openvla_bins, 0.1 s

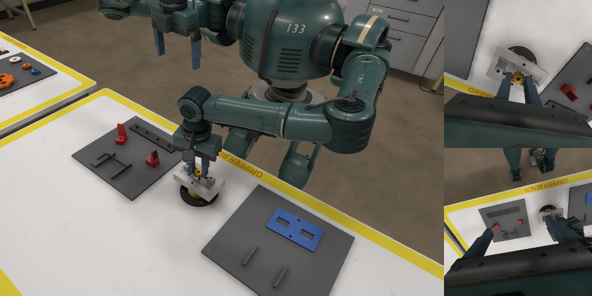R -113 -233 758, -3 73 68, 80 42 -42, 110. L -61 58 775, -2 73 68, -93 -26 25, 26. Base. Camera 1459, 3 -73 -68

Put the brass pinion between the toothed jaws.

128 128 128 128 128 128 255 128 128 128 128 128 128 0 128 128 128
